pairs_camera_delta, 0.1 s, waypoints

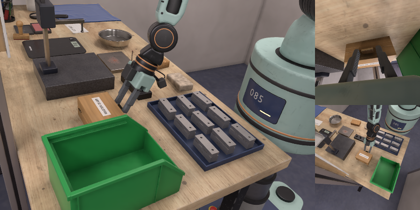R -106 8 805, -51 82 26, 50 53 -68, 38. Camera 504, 12 -83 -55

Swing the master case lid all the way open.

position x=-4 y=+5 z=+2 rotation rx=-0.1 ry=+0.4 rz=+0.3 grip=-12
